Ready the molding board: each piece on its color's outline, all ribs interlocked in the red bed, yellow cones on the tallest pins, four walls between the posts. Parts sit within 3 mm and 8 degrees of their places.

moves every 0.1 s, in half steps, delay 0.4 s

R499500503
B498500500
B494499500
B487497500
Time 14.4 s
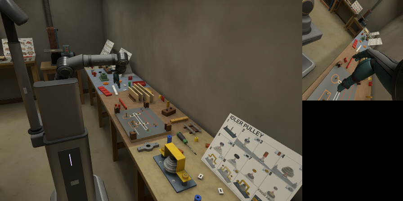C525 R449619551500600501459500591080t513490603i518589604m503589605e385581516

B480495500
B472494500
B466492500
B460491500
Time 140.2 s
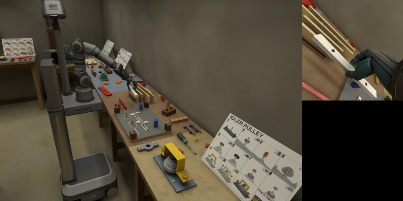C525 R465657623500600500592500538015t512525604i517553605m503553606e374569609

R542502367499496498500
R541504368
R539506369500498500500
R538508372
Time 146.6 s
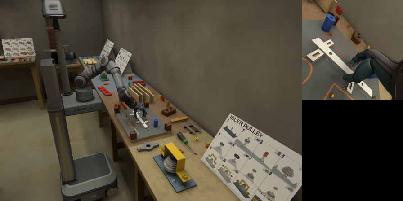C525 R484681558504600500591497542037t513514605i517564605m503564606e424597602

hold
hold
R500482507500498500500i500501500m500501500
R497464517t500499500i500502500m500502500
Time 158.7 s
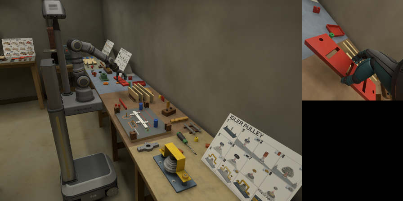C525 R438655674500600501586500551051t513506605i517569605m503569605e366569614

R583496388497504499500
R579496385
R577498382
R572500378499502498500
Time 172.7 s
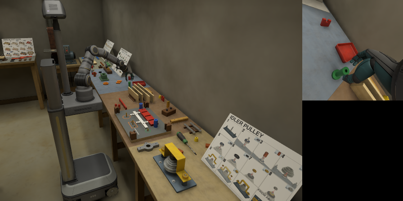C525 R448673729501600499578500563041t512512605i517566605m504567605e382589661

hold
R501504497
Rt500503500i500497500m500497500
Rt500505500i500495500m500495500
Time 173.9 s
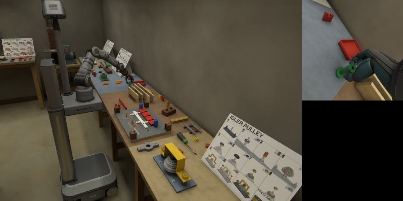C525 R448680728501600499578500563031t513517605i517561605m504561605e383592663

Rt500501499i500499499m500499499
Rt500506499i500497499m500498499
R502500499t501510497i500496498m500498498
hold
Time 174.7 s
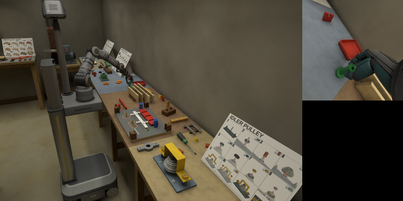C525 R448680728501600499578500563019t513522605i518553605m504553606e383592663

R502484499m500497499
R501470497
R499446496
R499426496
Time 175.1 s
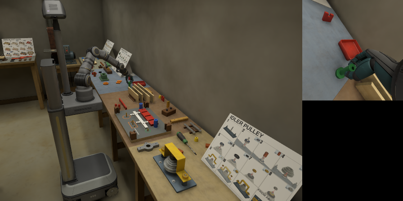C525 R448680728501600499578500563017t513522605i518553605m503553606e383592663

R500400493
R501384487
R506378467501504502500
R512386443500508500500
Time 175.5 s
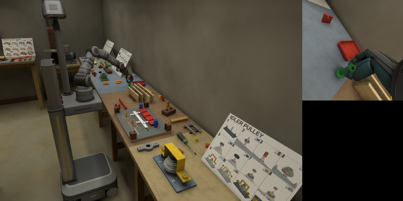C525 R448677728501600499578500563018t513522605i518552605m503553606e383590662

R521414413500516500500e477454438
R528444389500522500500t501508498i499496499
R532470374498526501500t501509498
R534486365498526501500i499495499
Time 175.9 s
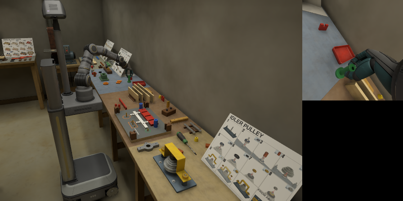C525 R448661727501600500578499563017t513522605i518552605m503553606e380584656

R534494363498526501500i500495498m501496498
R533498364498526501500
R534498363498526501500
R536500364498526501500
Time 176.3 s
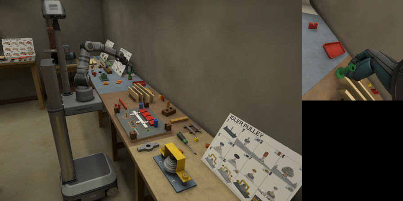C525 R452649712501600500583499555017t513523604i518553605m503553606e377577645

R536498364500526500500
R536500364500526500500
R534500363498524501500
R534500363498524501500
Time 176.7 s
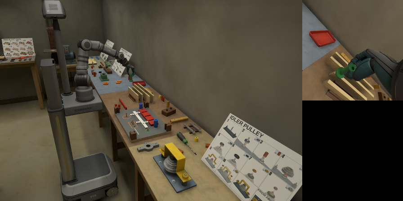C525 R457648691501600499590499543017t513523604i518552605m504552605e376572634

R536500364498526501500e515500405
R534498365500526500500t500508498i499496499
R534498365499526498500t500509498
R533498364497526499500
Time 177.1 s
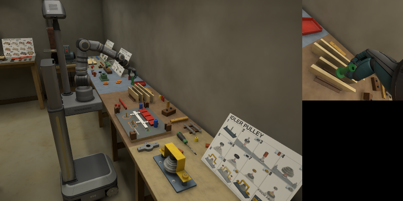C525 R462648670501600500595499530017t513523604i518552605m504552605e378570621

R536498364497526499500
R536498364498526501500i500495499e496506462
R536498364500526500500
R536496364500526500500
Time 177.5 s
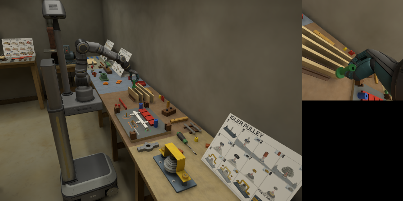C525 R467648652500600500598500519017t513523604i518552605m504552605e380570607

R534498363500526500500
R534500365497526499500
R536502364497526499500e515512468
R534502365497526499500
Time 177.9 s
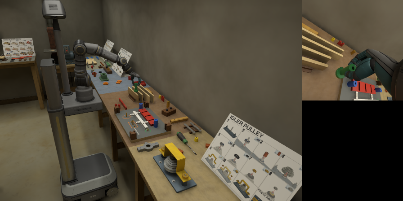C525 R473648628500600499600500503017t513523604i518552605m504553605e379571600

R534500365500524500500
R534500365500524500500
R535500367500526500500
R536500364497526499500
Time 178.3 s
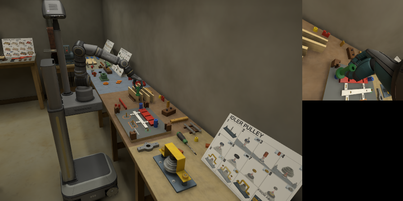C525 R478647607500600499599500489017t513523604i518552605m504553605e380572596

R536500364497526499500
R536500364497526499500
R536500364498526501500
R536500364500526500500
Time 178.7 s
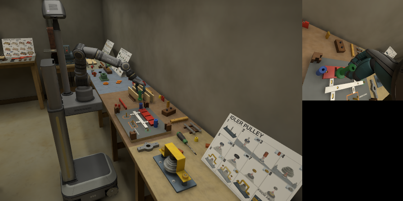C525 R483647586500600499597500476017t513523604i518552605m504553605e384576588

R536500364499526498500
R534502365499526498500
R531510375497526499500
R529520386497524499500
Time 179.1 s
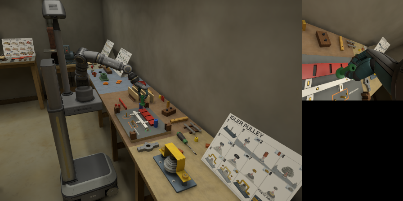C525 R488647568500600499593500464017t513523604i518552605m504553605e389581580

R523534407497520499500
R519546424
R515556444499508498500
R511564459e516548474
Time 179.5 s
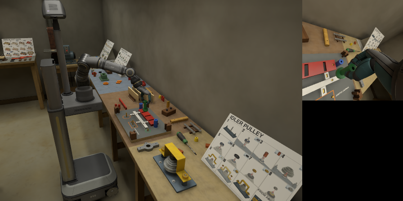C525 R494648544499600499587500450017t513523604i518552605m504553605e395590573

R510570472t501506499i500497499m500497499
R506570481
R505560487
R503546493
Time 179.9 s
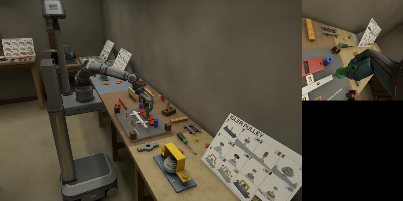C525 R497653532499600498582500443017t513523604i518552605m504553605e401598569

R502528496
hold
hold
hold
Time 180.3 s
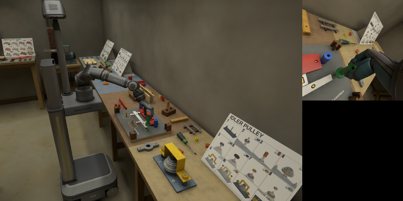C525 R498665526499600498582499442017t513523605i518552605m504553605e403604566

hold
hold
hold
R499500503
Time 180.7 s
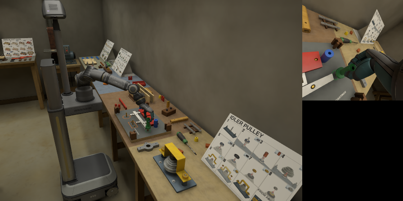C525 R499668526500600498582499442017t513523605i518552605m504553605e404606565

hold
hold
R499498503
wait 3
R501506502501500502500
R501512502504498502500
R501518502
R501520502
R498522501501500502500
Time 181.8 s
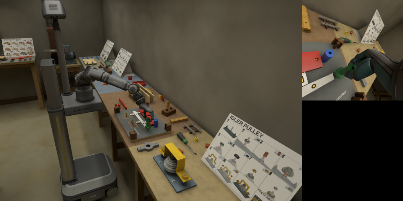C525 R498668526500600498582499442017t513523605i518552605m504553605e404606565

R499522503
R499522503
R501520502
hold
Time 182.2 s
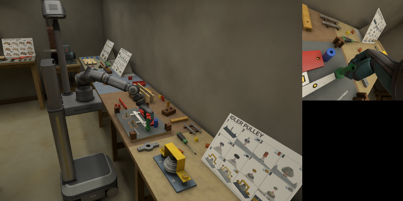C525 R498671526499600500582501443017t513523605i518552605m504553605e404607565

hold
hold
hold
Rt501503500i500499500m500499500
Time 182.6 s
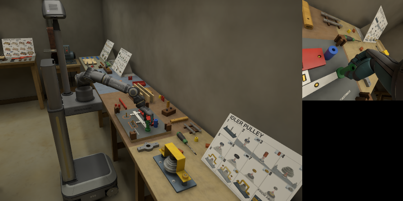C525 R498674526498600500582501443017t513523605i518552605m504553605e405609564

Rt500499500i500500501m500499500
Ri500501500m500501500
Rt500498500i500502500m500502500
Rt500498500i500502499m500503500
Rt500497500i500503500m500503500
Rt500493500i500509500m500509500
Rt500491500i500512500m500511500
Rt500493500
hold
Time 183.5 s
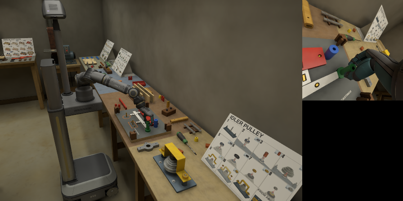C525 R498675526498600500582501443022t513520605i518554605m504555606e405609564

hold
hold
hold
hold
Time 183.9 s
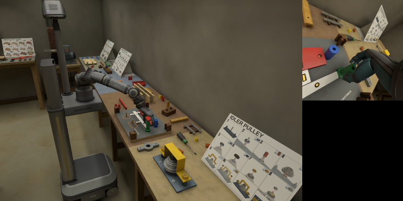C525 R498675526498600500582501443040t513512605i518566605m504565606e405609564

R500494500
R501484502
R500468500
R501450502
R501442502
R499440503
R501450502
